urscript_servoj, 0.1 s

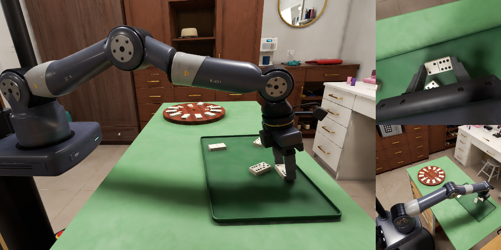R joints 9 80 19 4 68 -16, 784 -106 23, 23 2 -97, 10 -99 0, 53. Torso joints 505. Base. Camera 583 -564 316, -9 93 -35, 100 8 -4
servoj([0.1639, 1.3933, 0.3347, 0.0640, 1.1851, -0.2849])
rq_move(132)
set_torso([0.505])
set_base([0.000, 0.000, 0.0000])

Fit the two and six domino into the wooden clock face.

servoj([0.1611, 1.3652, 0.3467, 0.0626, 1.2019, -0.2807])
rq_move(155)
set_base([0.000, 0.000, 0.0001])
